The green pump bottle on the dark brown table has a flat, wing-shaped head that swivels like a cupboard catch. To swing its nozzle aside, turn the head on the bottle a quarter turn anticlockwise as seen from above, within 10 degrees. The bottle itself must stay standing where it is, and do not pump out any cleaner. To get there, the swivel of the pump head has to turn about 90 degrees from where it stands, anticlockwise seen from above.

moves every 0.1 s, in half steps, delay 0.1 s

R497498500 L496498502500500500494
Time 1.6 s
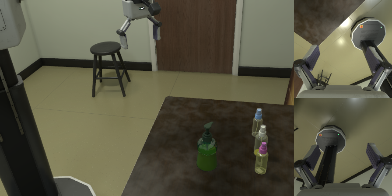C531 R361572347500600500412500452096e332466399 L489581468500600500412500452096e492496541

L505502496500508500500
R496500502 L518510488500518500489
L538522478500528500500
L555530468500536500483
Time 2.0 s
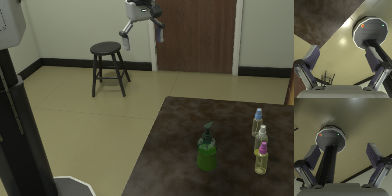C531 R361572347500600500412500452096e332466399 L493584466499600500407500463096e492492535

L564536462498540499500
L567540459498542499487
L564544460498542499500
L562548459497542498494
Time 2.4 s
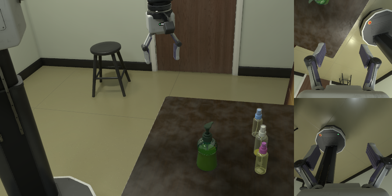C531 R361572347500600500412500452096e332466399 L507592458499600501400499491074e492488517

L562550459497542498500
L565550458498540496494
L563550461498540496500
L557554462498542499495
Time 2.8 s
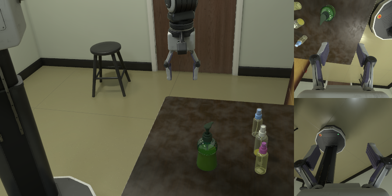C531 R361572347500600500412500452096e332466399 L521603449499600501402499520061e493493498

L552562466498542499500
L549570469497540498500
L542576476497540498500
L532580483497542498500
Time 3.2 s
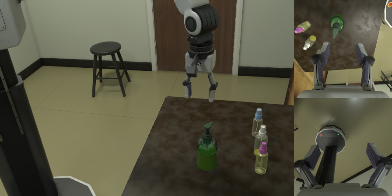C531 R361572347500600500412500452096e332465399 L531618442499600500412499548056e494506482

L517568493500536497500
L507548497500528497500
L499524502498518499500
L496506502
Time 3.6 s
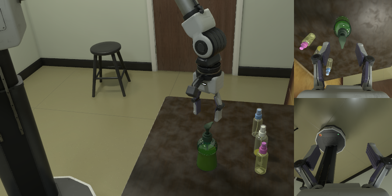C531 R361572347500600500412500452096e332465399 L534629441499600501424499565056e494516476

hold
hold
hold
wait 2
L495496504
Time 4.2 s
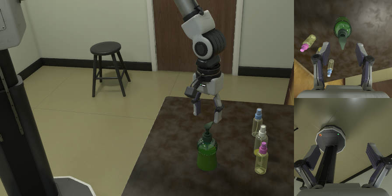C531 R361572347500600500412500452096e332465399 L534629441500600500424500566056e494516476

L493494503
hold
hold
hold
L500522500498498499500
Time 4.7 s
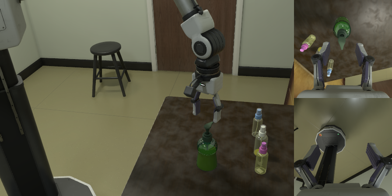C531 R361572347500600500412500452096e332465399 L534629441500600500424500565056e494515476

L503544500498496499488
L502552501500494500500
L500544500500496500484
L499532502
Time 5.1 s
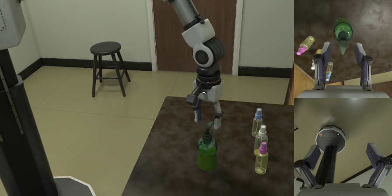C531 R361572347500600500412500452096e332465399 L535638441499600500422500563041e494524472

L496520502
hold
hold
L497496500
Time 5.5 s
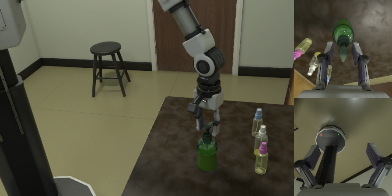C531 R361572347500600500412500452096e332465399 L535642441500600500422500563040e494526471

hold
L497498500501498498477
hold
L496496502500500500500
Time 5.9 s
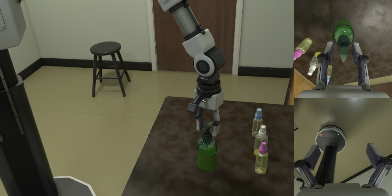C531 R361572347500600500412500452096e332465399 L535642441500600500422500563027e494526471

hold
hold
hold
hold
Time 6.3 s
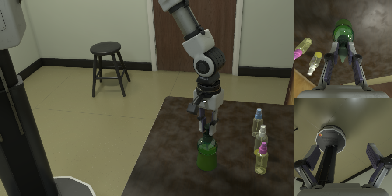C531 R361572347500600500412500452096e332465399 L535642441500600500422500563020e494526471

L496498502
L496500502500496500500
L496500502500492500500
L496500502500480500500
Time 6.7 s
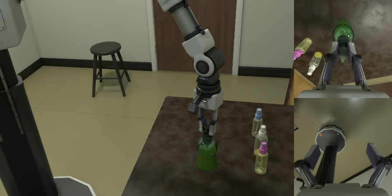C531 R361572347500600500412500452096e332465399 L535642441500600500422500562020e494526471

L497500500500462500500
L497500500500444500500
L497500500500426500500
L497500500500414500500
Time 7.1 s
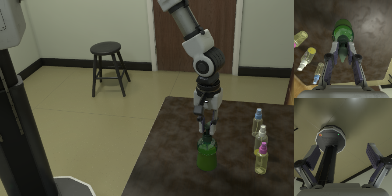C531 R361572347500600500412500452096e332466399 L535642441500600500406500535020e494526471

L497500500500406500500
L496500502500404500500
L496500502500402500500
L496500502500408500500
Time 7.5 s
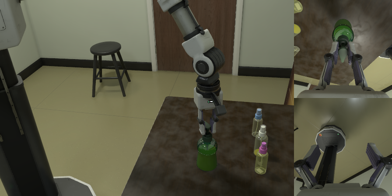C531 R361572347500600500412500452096e332466399 L535642441500600500405500470020e494526471

L497500500500420500500
L497500500500436500500
L496498502500454500500
L496498502500470500500
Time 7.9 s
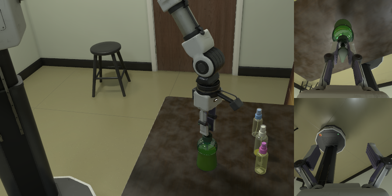C531 R361572347500600500412500452096e332466399 L535642441500600500429500429020e494526471

hold
hold
hold
L497496500500500500517
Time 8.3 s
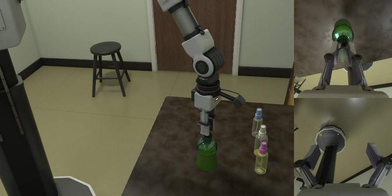C531 R361572347500600500412500452096e332465399 L535642441500600500439500421020e494526471

hold
hold
L496498502
L496488502500500500526
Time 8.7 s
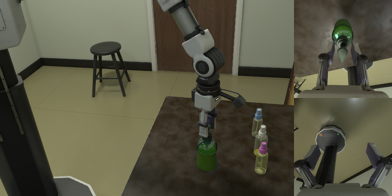C531 R361572347500600500412500452096e332465399 L535642441500600500439500421037e494526471

L498470503
L499446502500500500534
L496428502
L493420503500500500523
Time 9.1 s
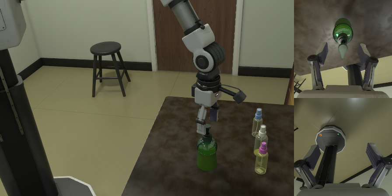C531 R361572347500600500412500452096e332465399 L535637441500600500439500421074e494522473

L492420501
L494432501
L497446498
L498464499
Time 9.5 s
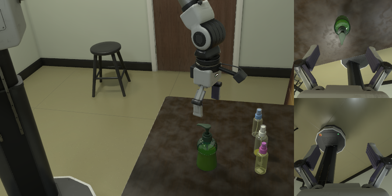C531 R361572347500600500412500452096e332465399 L534620441500600499439500421096e494508480

hold
hold
hold
hold
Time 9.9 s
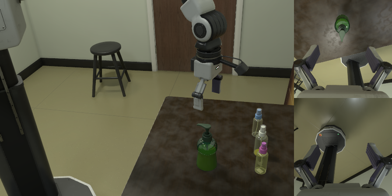C531 R361572347500600500412500452096e332466399 L534617440500600500439500421096e494507480

hold
hold
hold
hold
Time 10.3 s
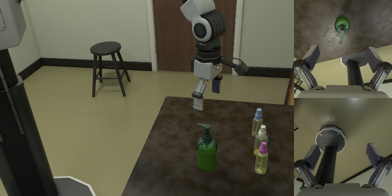C531 R361572347500600500412500452096e332465399 L534617440500600500439500421096e494507480

hold
hold
hold
hold
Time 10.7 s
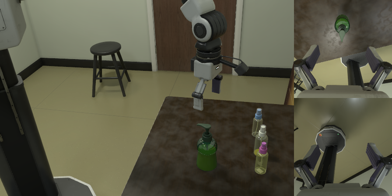C531 R361572347500600500412500452096e332465399 L534617440500600500439500421096e494507480

done
